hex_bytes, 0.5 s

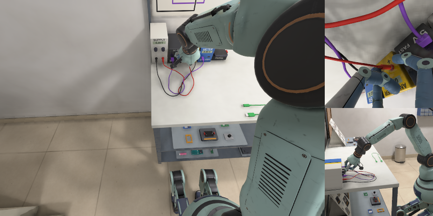R 135 423 556, 17 85 51, -16 -48 86, 32, tips 0 28 100, 28 22 141, -9 1 128. Base. Camera 451, 0 84 55, 100 0 0

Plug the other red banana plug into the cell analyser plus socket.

8157F07AB6359DC95ED1B8008018197C97AD8477F38037FB800800800
